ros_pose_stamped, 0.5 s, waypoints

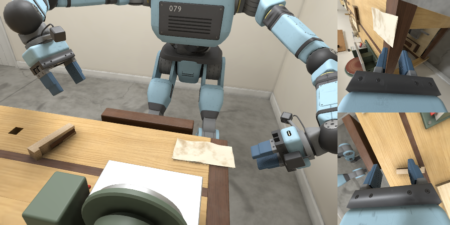R 761 -236 1051, 14 53 -84, 97 -26 0, 64. L 766 271 909, 0 -82 -57, 0 57 -82, 30. Camera 1216 106 1322, -81 -14 -57, -19 98 4
right_pose: {position: {x: 0.7611, y: -0.2362, z: 1.0509}, orientation: {x: -0.761, y: -0.584, z: -0.225, w: 0.174}}
right_gripper: {position: 0.0637}
left_pose: {position: {x: 0.7656, y: 0.2711, z: 0.9095}, orientation: {x: 0.001, y: -0.886, z: 0.465, w: 0.002}}
left_gripper: {position: 0.0301}

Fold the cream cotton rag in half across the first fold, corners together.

right_pose: {position: {x: 0.7610, y: -0.2362, z: 1.0510}, orientation: {x: -0.761, y: -0.583, z: -0.225, w: 0.174}}
left_pose: {position: {x: 0.7518, y: 0.2321, z: 0.8800}, orientation: {x: 0.017, y: -0.888, z: 0.460, w: -0.007}}
